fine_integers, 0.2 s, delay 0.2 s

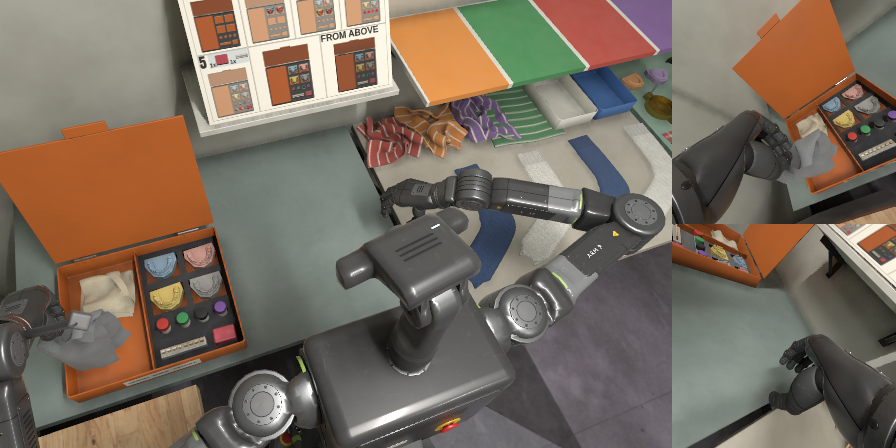R 374 -195 938, 8 8 -99, 71 70 11, 45, tips 15 17 125, 21 77 125, 4 77 125, -13 78 122, -28 79 109. L 269 508 1107, 0 0 -100, -100 -4 0, 0, tips 15 -42 121, 20 -57 124, 4 -54 124, -12 -52 122, -28 -54 109. Base. Camera -114 215 1901, 46 -23 -86, -34 -94 7
37350,-19498,93831,11909,28585,1562,4531,1467,1686,12467,2071,7726,12528,378,7708,12546,-1269,7786,12168,-2754,7927,10885,26884,50838,110711,22656,-21761,-6,0,1531,-4231,12147,2020,-5677,12446,351,-5438,12388,-1248,-5211,12197,-2768,-5380,10939,0,0,0

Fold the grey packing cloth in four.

37348,-19496,93858,11909,28582,1561,4512,1480,1661,12467,2068,7732,12525,382,7714,12542,-1266,7802,12170,-2749,7945,10883,26210,51726,109988,22886,-21515,29,0,1725,-5199,11753,2054,-4969,12220,378,-5180,12278,-1249,-5203,12197,-2761,-5375,10939,13,3,-1
